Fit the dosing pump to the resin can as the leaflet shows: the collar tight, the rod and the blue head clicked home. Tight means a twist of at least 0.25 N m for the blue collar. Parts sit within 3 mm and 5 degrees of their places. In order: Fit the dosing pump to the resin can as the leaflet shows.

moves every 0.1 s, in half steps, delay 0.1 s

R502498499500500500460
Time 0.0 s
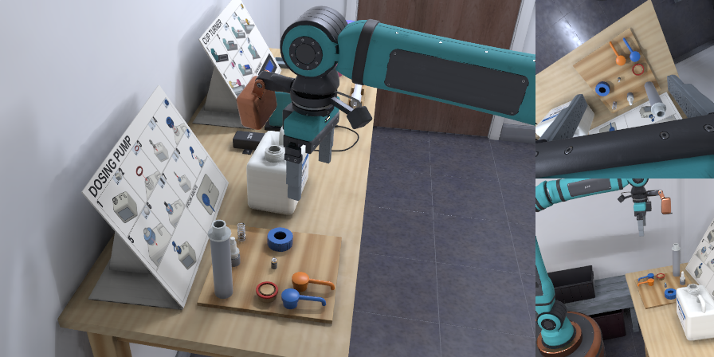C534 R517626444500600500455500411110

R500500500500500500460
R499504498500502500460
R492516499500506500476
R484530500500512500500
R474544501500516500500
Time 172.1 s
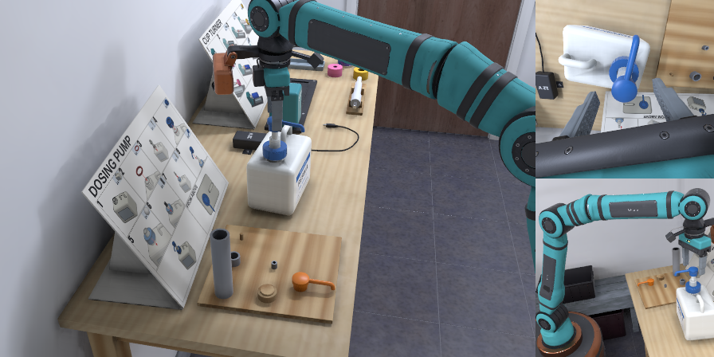C534 R501641521500600499514499401084

R503436495
R503434492
R505434488
R511434482
R515438477
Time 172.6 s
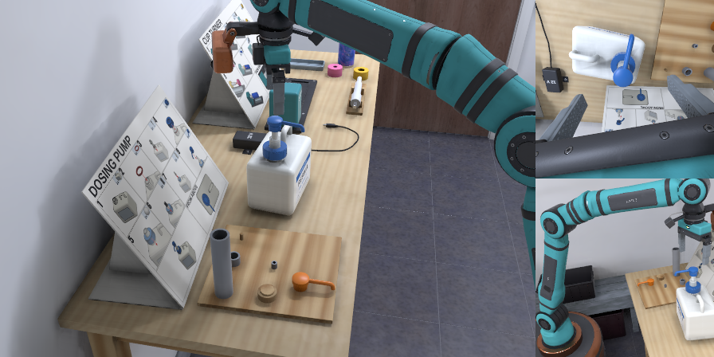C534 R501628520500600499514499401110

R518442472
R521448466
R523452462
R526456460
R523464462
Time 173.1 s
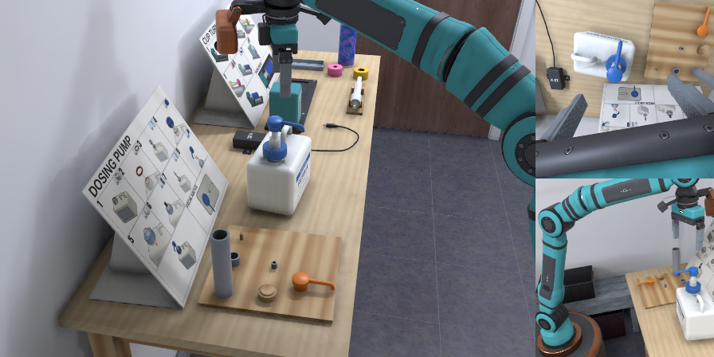C534 R505616515500600499514500401110

R518470469
R513478478
R507486486
R503492492
hold
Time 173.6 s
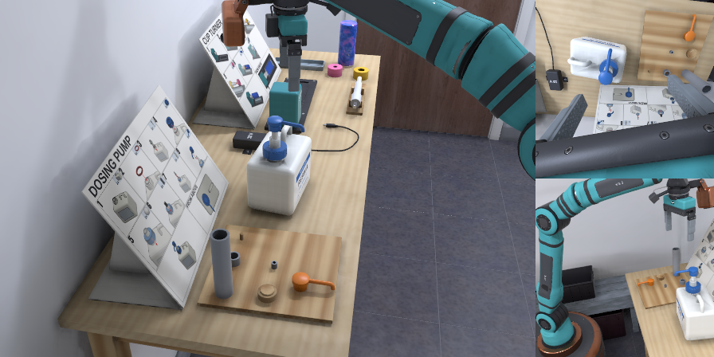C534 R509611509500600499514500401110

hold
hold
hold
hold
hold
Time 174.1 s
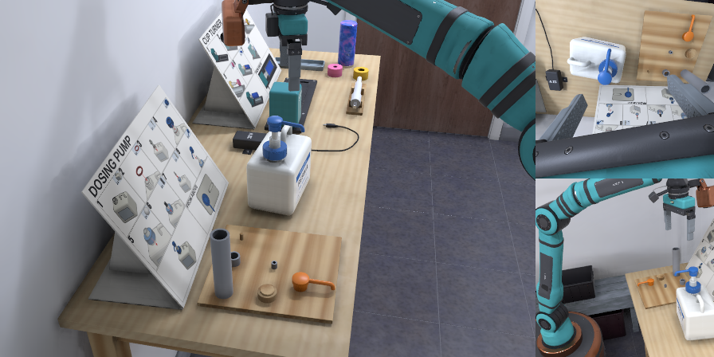C534 R509610509500600499514499401110

hold
hold
hold
hold
hold
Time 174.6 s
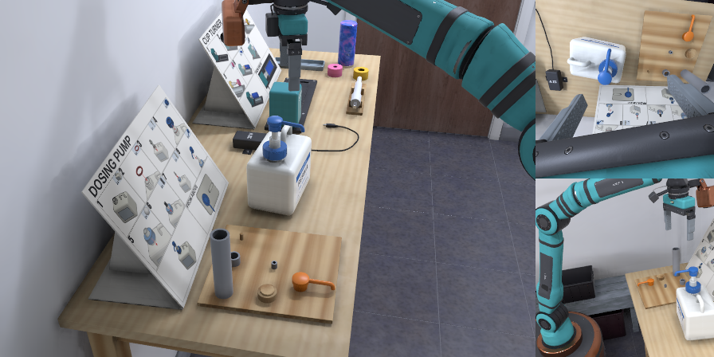C534 R509610509500600499514499401110

done
